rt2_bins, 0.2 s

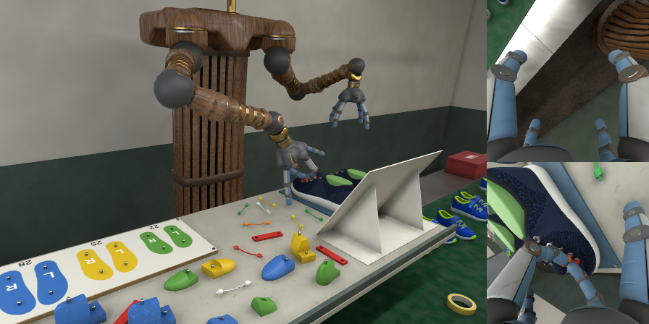R 483 67 86, 17 57 -80, -97 -4 -24, 5, tips 0 -12 162, 131 0 169, -1 13 163, -132 0 169. L 267 605 220, 0 0 -100, 0 -100 0, 195, tips 0 110 179, 110 0 179, 0 -110 179, -110 0 179. Base. Camera 1336 -947 557, -74 60 -31, 62 79 4

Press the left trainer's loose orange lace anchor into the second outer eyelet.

0 128 127 128 128 128 128 255 128 128 128 128 128 128 128 128 128 128 128 128 128 128 128 128 128 128 0 128 128 128 128 128 128 128 128 128 128 128 128 128 128 128
